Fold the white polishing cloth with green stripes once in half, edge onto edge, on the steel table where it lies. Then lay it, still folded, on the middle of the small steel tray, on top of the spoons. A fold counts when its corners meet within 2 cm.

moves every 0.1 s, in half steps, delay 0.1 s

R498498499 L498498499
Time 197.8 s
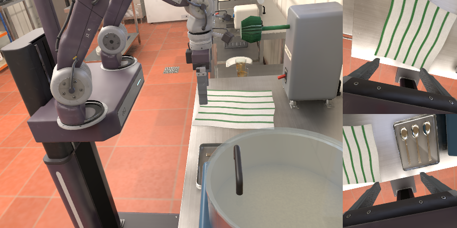C532 R511612456500600500487500401110e456516441 L523620529500600500487500401110e470516527

R498502499 L497502498
R497514501e500516500 L497514498e500516500
R496530499e498532499 L497528501e498532499
R497542498e500542500 L497542501e500542500
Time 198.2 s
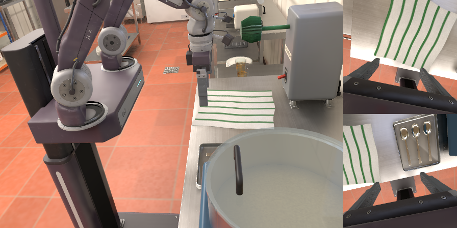C532 R511615456500600500486500401110e456517441 L522622529500600500487500401110e470517526

R498550499e504544501 L498550499e504544501
R498548499e502544501 L498548499e503544499
R497544501e500544500 L498542499e500544500
R496542499e500544500 L496542499e500542500
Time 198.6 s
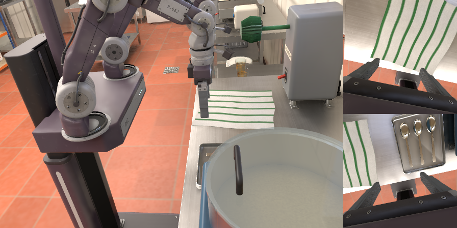C532 R511625456500600500486500401110e457527441 L523633529500600500487500401110e471527527

R496540499e500542500 L496540499e500542500
R498538499e500542500 L498538499e500542500
R498540499e500542500 L498540499e500542500
R498540499e500542500 L498540499e500542500
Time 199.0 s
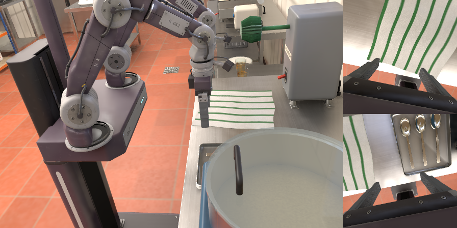C532 R511634456500600500486500401110e456536441 L522642529500600500487500401110e470536527

R498536499e498540499 L498534499e497540501
R498524499e494536498 L498524499e493536500
hold
hold
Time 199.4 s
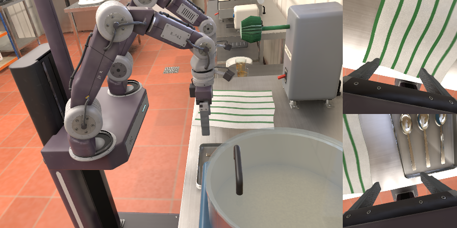C532 R511641456500600500486500401110e456544441 L523649529500600500487500401110e470544527

hold
hold
hold
R525500520499498490460 L495498497499502497460
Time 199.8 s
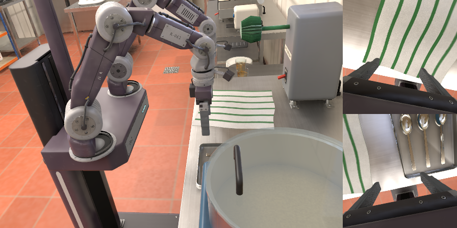C532 R511641456500600500486500401110e456545441 L523649529500600500487500401110e470545527

R555498540499496480460 L492498494500504493460
R572498554498496474460 L491498496499504490460
R581498559499496473460 L491498496498504492460
R585498560500494471470 L492498494498504492470
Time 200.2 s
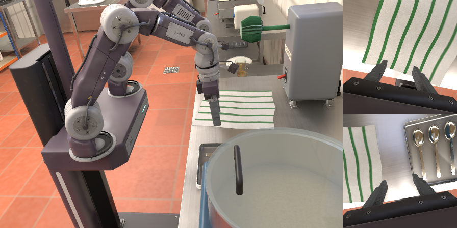C532 R523641465513599499489500401055e459547445 L521648529505600500484500401060e467543526

R585498560498494470500 L493498493498504492500
R583500559498496470500 L491498492499506490500
R584502561500496468500 L490498493498506489500
R584504561499498466500 L490500493497504491500
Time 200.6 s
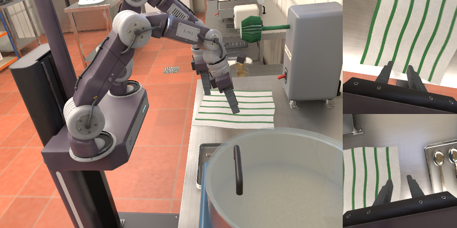C532 R542641477533594498492501400040e464553452 L520648527512599498480501402040e463541526

R584508561497498464500 L490500493498504492500
R582512560497498464500 L491500492498504492500
R581514562499498463500 L491500492498504492500
R580516561499500463500 L490502491498506492500
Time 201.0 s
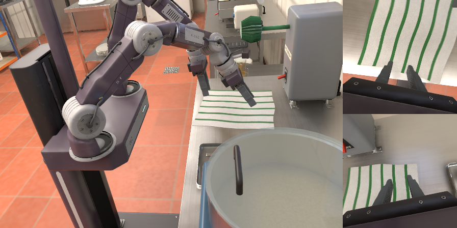C532 R559643490554584497493500400040e470563460 L519649526518598496478500403040e459540526

R578518560499500463500 L490504491496506492500
R576524559497500464500 L491512492496506492500
R570532557498500467500 L493520493497504493500
R546544536498500477500 L494534494
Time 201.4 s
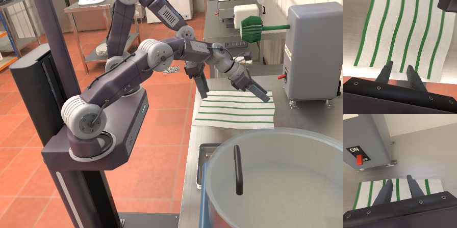C532 R576649503572569495493500400040e476581470 L517651525524597493473500404040e456539526

R519548515499498487500 L495542497499502497500
R506530502 L495530497
hold
hold
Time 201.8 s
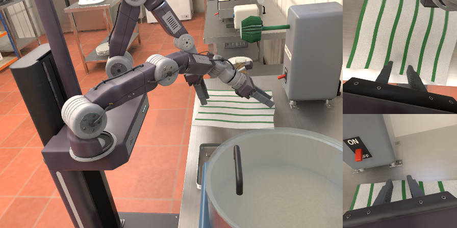C532 R580657507577563495493500400040e478595474 L517658524525597493472500404040e461541526

R498498499501500498500
R498498499
hold
hold
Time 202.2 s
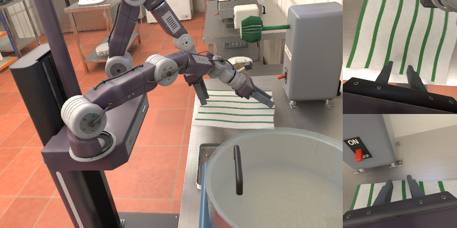C532 R580657507578563495493500400040e478595474 L516658524525597493473500404040e461541526

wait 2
R497496498 L497496498
R495494497 L495496497
hold
R497498498
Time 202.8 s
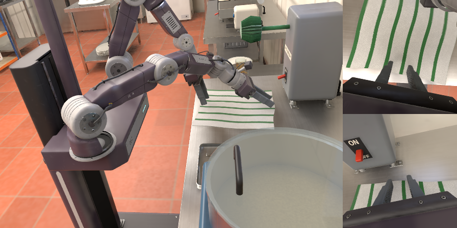C532 R580656507578563495493500400040e478594474 L516658524525596493473500404040e461541526

hold
hold
R498504499 L498504499
R499512502 L500514500
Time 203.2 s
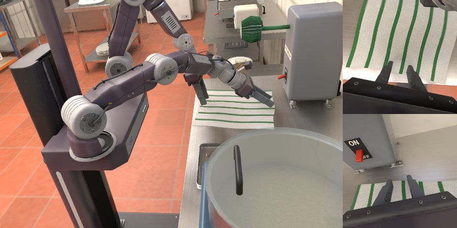C532 R580656507578563495493500400040e478594474 L516658524525597493473500404040e461541526

R499514504 L500522500
R499510502 L498522499
R498508499 L497520501
R497504498 L497516498
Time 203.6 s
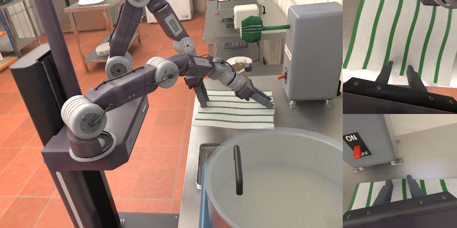C532 R580659507577563495493500400040e478598474 L516662524525597493473500404040e465542527

R498502499 L497514498
R500504500 L497510498501500503500
L498506499
hold
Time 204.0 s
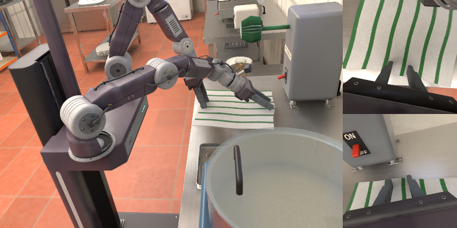C532 R580660507578563495493500400040e478598474 L516662524526596493473500404040e466543527

hold
hold
hold
R500500500
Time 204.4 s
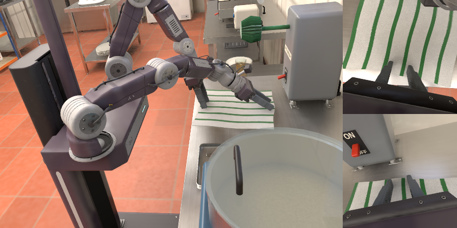C532 R580660507578563495493500400040e478598474 L516662524525596493473500404040e465543527

R500504500 L497504498
R498506499 L497502498
R498502499
hold
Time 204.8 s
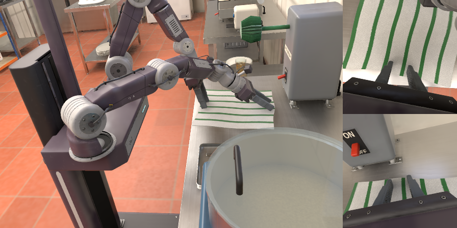C532 R580661507578563495493500400040e478599474 L516662524525597493473500404040e465542527

hold
R498502499500500500490 L498502499500500500490
L498502499500498500500
R498502499500498500490 L498502499500498500490
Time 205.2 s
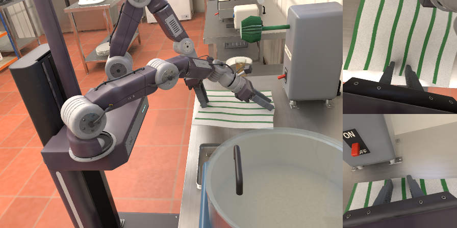C532 R580661507578562495493500400040e478599474 L516662524525596493473500404030e465542527

R498502499502500501490 L498502499500500500490
R499504497502500501490 L498502499502502501490
R499504497499500502490 L499502497502500501490
R498504496499500502490 L498502496500500500495
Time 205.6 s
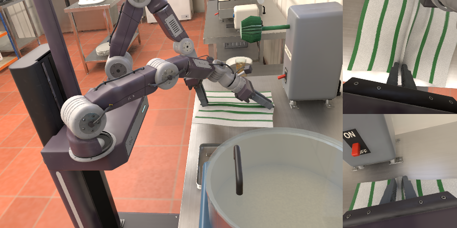C532 R580661507578563496494500400015e478599474 L516662524525597493473501404011e465542527

R497504498500500500492 L497502498500500500495
R499504497500502500495 L498502499
hold
hold
